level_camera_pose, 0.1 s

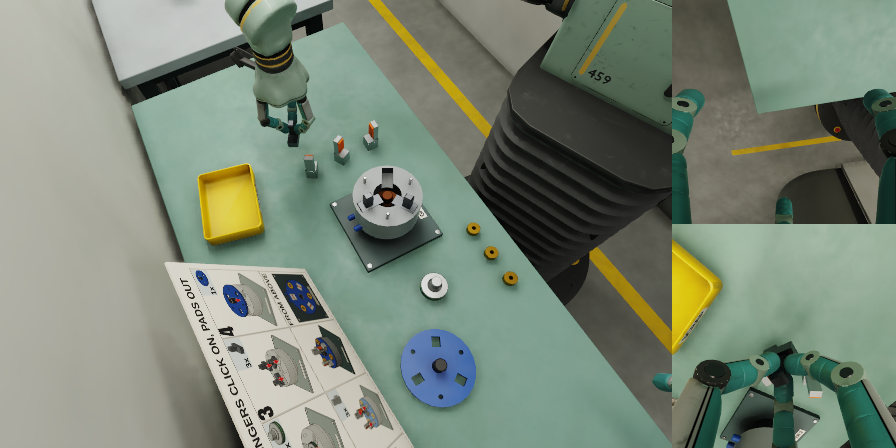R -119 578 489, 1 100 0, 89 -1 45, 7, tips 0 -13 145, 8 4 144, -12 6 145. L 386 471 -28, 0 100 0, -73 0 69, 142, tips 0 82 147, 71 -41 147, -71 -41 147. Base. Camera 689, -6 90 43, 100 6 0
R470645372501600500589499545007t500500500i500500500m500500500 L596618243500600500427500569142t500500500i500500500m500500500 B500500500

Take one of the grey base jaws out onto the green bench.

R463657377500600500589500545000t499512493i495496497m512486491
